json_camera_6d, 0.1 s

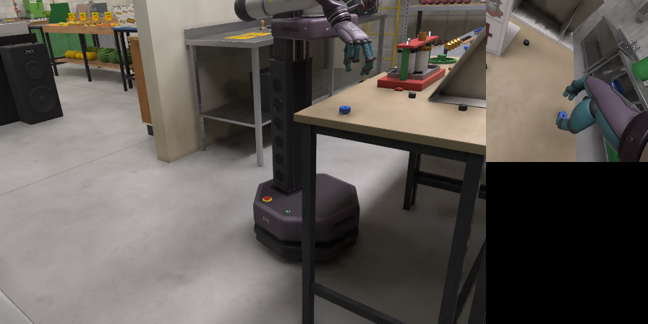R 332 -272 1164, 6 91 40, 51 32 -80, 48, tips 15 15 124, 24 78 125, 6 78 125, -10 40 66, -21 39 59. Base. Camera 1213, -6 -92 -40
{"arm": {"position": [0.332, -0.272, 1.164], "rotation": [0.860, -0.251, 0.444, 0.506, 0.318, -0.802], "gripper": 0.048, "thumb": [0.015, 0.015, 0.124], "index": [0.024, 0.078, 0.125], "middle": [0.006, 0.078, 0.125], "ring": [-0.010, 0.040, 0.066], "little": [-0.021, 0.039, 0.059]}, "base": [0.000, 0.000, 0.000]}

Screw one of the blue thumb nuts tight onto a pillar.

{"arm": {"position": [0.301, -0.224, 1.148], "rotation": [0.882, -0.234, 0.409, 0.468, 0.322, -0.823], "gripper": 0.048, "thumb": [0.015, 0.016, 0.125], "index": [0.024, 0.079, 0.125], "middle": [0.006, 0.078, 0.125], "ring": [-0.010, 0.040, 0.066], "little": [-0.021, 0.039, 0.059]}, "base": [0.000, 0.000, 0.000]}
